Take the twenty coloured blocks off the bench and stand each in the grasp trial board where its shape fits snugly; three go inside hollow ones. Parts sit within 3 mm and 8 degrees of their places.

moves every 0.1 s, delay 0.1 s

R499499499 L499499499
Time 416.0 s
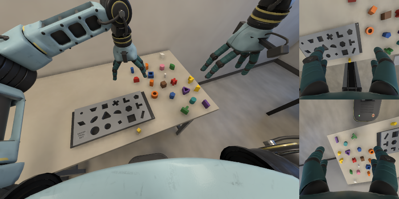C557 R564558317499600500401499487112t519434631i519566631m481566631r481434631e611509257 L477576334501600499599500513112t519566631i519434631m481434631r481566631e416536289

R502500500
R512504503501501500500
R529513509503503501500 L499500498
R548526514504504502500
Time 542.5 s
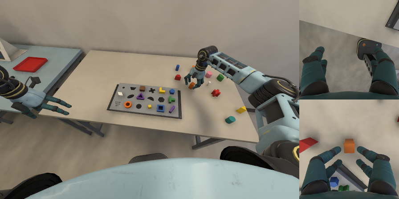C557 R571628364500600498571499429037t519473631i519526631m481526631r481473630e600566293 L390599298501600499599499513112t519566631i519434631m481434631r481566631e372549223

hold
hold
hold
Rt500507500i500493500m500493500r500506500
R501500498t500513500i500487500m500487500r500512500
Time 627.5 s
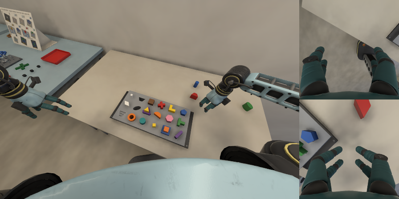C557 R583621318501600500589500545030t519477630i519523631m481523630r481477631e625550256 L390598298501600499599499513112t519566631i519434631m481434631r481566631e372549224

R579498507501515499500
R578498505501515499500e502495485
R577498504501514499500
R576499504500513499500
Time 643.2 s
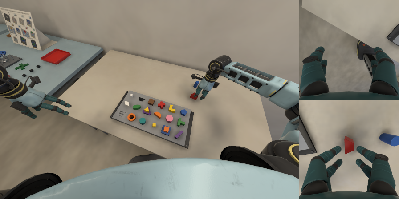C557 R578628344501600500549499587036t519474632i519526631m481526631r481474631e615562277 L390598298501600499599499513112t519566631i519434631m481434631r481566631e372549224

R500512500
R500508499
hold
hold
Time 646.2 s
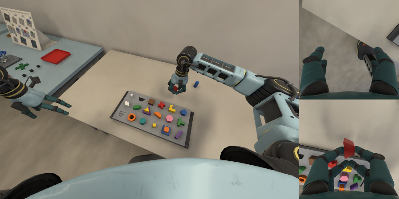C557 R534617341501600499597499475019t518483631i519518631m481506627r481493627e595567297 L390598298501600499599500513112t519566631i519434631m481434631r481566631e372549223

R458499496500546500500i499482492r500504498
R458500496500546500500i499482492
R459501496500546500500i499482492
R459502497501546501500i498482493
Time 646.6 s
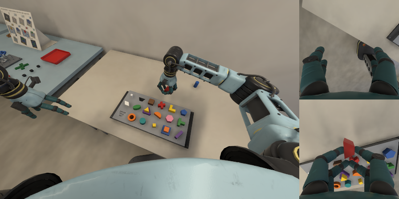C557 R522617340501600498576498434019t518483631i519518631m481506627r481493627e587569301 L390598298501600499599500513112t519566631i519434631m481434631r481566631e372549223

R458502497501546501500i498482493
R456501496501546500500i498482493
R452499495500546500500i498482493
R448498495500546500500i498482493
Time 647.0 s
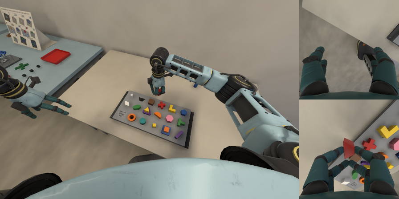C557 R507617339500600499532499405019t518483631i519518631m481505627r481493627e575572305 L390598298501600499599500513112t519566631i519434631m481434631r481566631e372549223

R446502496501543501500i498482493
R448508496501538501500i498482493
R457514497501530501500i498482493
R470517498501520501500i498482493
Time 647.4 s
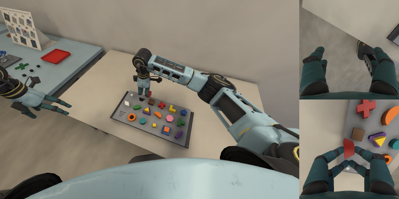C557 R490618338500600499482499402019t518483631i519518631m481505627r481493627e559573306 L390598298501600499599499513112t519566631i519434631m481434631r481566631e372549223

R483516499501511501500i498482493
R494513499i498482493
R499508499t501510497i498482493
R501504499500500500500i498482493
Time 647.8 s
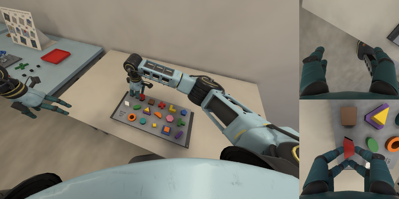C557 R481624338499600499465499406019t518483631i519518631m481505627r481493627e551575305 L390598298501600499599499513112t519566631i519434631m481434631r481566631e372549223

R501501499500500500500i498482493
Ri497482493
Rt500511496i497483493
Ri498483493
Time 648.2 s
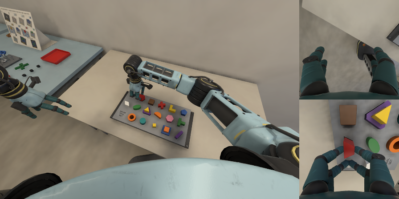C557 R481625338499600499465499406019t519483631i519518631m481505627r481493627e551575305 L390598298501600499599499513112t519566631i519434631m481434631r481566631e372549223

Ri498483493
Ri498483493
Ri498482493
Ri498482493
Ri498482493
Ri498482493
Ri498482493
Ri498482493
R502499499i498482493
Ri498482493
Ri498482493
Ri498482493
Ri498482493
Ri498482493
Ri498482493
Ri498482493
R502501499500500502500i498482493
R502503500500499503500i498482493
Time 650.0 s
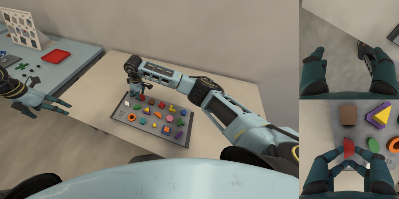C557 R481625338499600499465499406019t519483631i519518631m481505627r481493627e551575305 L390598298501600499599499513112t519566631i519434631m481434631r481566631e372549223

R502506500500499503500i498482493
R501507500i498482493
Ri498482493
Ri498482493
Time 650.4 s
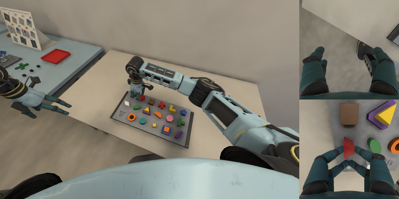C557 R481627338496600499466498406019t519483631i519518631m481505627r481493627e552577305 L390598298501600499599499513112t519566631i519434631m481434631r481566631e372549223

Ri498482493
R501500499i498482493
Ri498482493
Ri498482493
Ri498482493
Rt499510497i498482493
Ri498482493
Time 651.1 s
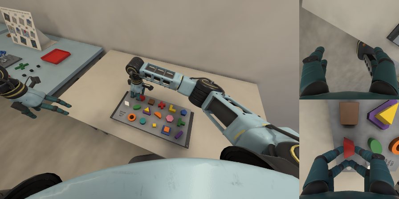C557 R481627338496600499466498406019t519483631i519518631m481505627r481493627e552577305 L390598298501600499599499513112t519566631i519434631m481434631r481566631e372549223

Ri498482493
R501501499t500511496i498482492
R501505499i498483493
R501507499i498483493
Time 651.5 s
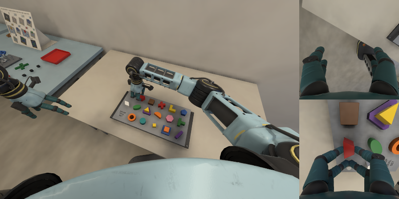C557 R481627338496600499465498406019t519483631i519517631m481505627r481493627e552577305 L390598298501600499599499513112t519566631i519434631m481434631r481566631e372549223

R501508499t500511497i498483493
Ri498483493
R501503498i498483493
Ri498483493
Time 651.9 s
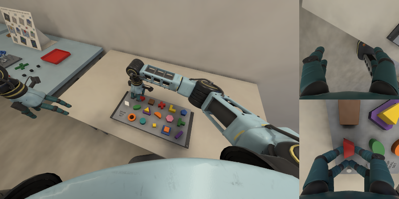C557 R481630338496600499465498406019t519483631i519517631m481505627r481493627e552578304 L390598298501600499599499513112t519566631i519434631m481434631r481566631e372549223

Rt500511496i498483493
Ri498483493
R501499499i498483493
Ri498483493
